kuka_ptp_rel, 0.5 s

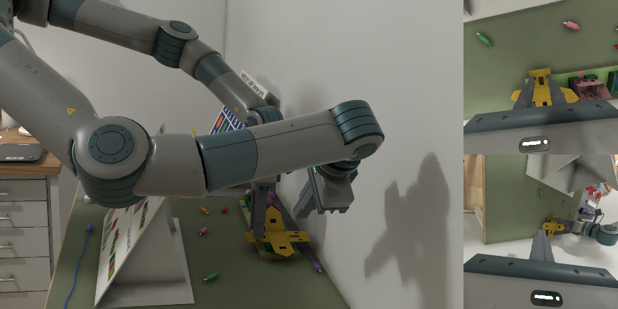R joints 52 38 -32 63 -90 98 -172, 690 -318 1021, -4 65 -76, -5 76 65, 0. L joints 77 1 -111 57 -91 65 -122, 676 -33 856, 0 0 -100, 3 100 0, 33. Torso joints 851. Base. Camera 393 -1230 1412, 17 94 -29, 99 -16 5

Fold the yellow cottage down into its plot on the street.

L: PTP_REL {A1 -1.06, A2 -3.12, A3 1.49, A4 -9.90, A5 2.14, A6 1.48, A7 -7.38}
L: GRIP(13.4)
